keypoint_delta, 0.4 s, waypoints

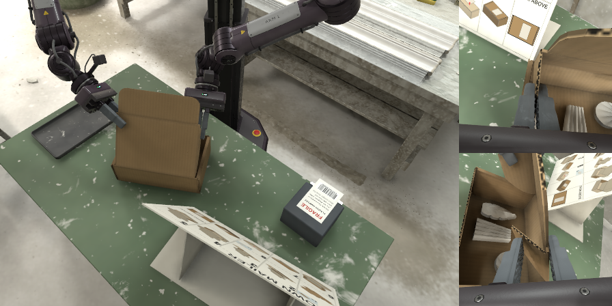R -266 698 616, 73 47 -49, -17 -57 -80, 27. L -61 729 600, -12 57 -81, -99 -7 10, 2. Base. Camera 1690, 2 80 59, 100 -3 0

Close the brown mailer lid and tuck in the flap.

R501501501496487482502509513 L501500500501503502492502503 B500500500
